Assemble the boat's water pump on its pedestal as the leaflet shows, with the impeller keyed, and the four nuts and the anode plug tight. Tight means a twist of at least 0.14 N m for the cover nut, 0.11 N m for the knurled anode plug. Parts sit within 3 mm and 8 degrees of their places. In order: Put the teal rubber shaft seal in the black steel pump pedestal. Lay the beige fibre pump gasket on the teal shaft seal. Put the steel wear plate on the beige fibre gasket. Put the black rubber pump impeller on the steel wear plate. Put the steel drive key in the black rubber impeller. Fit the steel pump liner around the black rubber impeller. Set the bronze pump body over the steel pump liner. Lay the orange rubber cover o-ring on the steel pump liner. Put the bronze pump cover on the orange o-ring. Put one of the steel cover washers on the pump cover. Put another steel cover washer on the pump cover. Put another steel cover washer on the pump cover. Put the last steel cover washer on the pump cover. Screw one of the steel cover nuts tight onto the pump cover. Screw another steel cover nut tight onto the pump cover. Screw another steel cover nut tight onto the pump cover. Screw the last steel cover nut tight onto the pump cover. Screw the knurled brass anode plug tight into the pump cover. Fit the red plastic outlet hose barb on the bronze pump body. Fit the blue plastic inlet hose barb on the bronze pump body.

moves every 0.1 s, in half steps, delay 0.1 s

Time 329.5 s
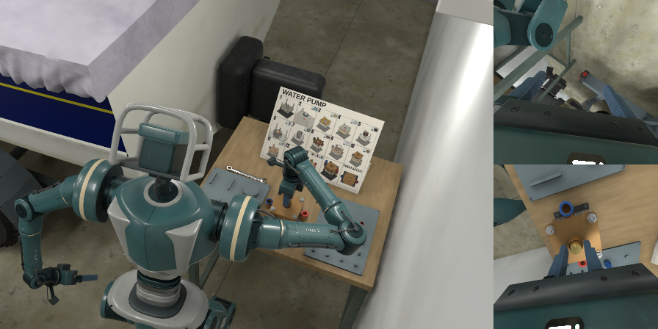C547 R555838528500600501521499598030e591800463 L371936507561564547421546541110e346829505

R502500501500378500500e502490501
R502500501498378499500
R500500500500378500500
R498500499499378502500
R500500500500378500500
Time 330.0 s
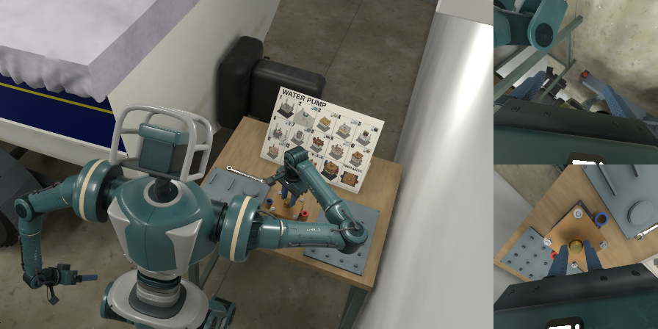C547 R555839528499600501421499561030e592798463 L371936507561564547421546541110e346829505

R500500500500406500500
R500500500500452500500
hold
hold
R500500500500550500487
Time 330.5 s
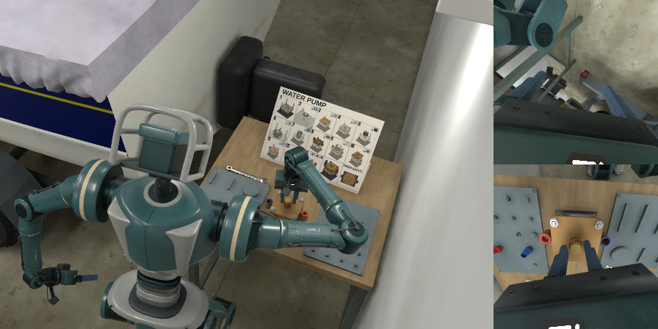C547 R555839527499600500401499511030e592798463 L371936507561564547421546541110e346829505

R500498500500600500500
R500500500500622500500
R500500500500622500500
R502500501500622500494
R502500501500622500500
